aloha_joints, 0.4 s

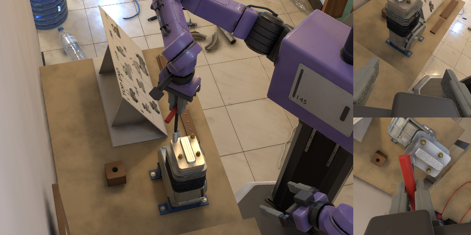R joints 127 70 78 119 65 130 -8, 402 -275 449, 0 0 -100, -21 98 0, 13. L joints 107 65 70 124 -27 -53 -47, 395 63 364, -10 -80 -59, -99 13 0, 94. Torso joints 823. Base. Camera 1100 268 1592, -47 -37 -80, -66 75 5
[1.860, 1.128, 1.227, 2.169, -0.475, -0.928, -0.825, 1.00, 2.212, 1.219, 1.360, 2.082, 1.139, 2.264, -0.139, 0.14, 0.823, 0.000, 0.000, 0.000]

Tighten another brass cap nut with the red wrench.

[1.863, 1.130, 1.228, 2.170, -0.472, -0.931, -0.823, 1.00, 2.148, 1.219, 1.435, 2.084, 1.100, 2.310, 0.800, 0.11, 0.822, 0.000, 0.000, 0.000]
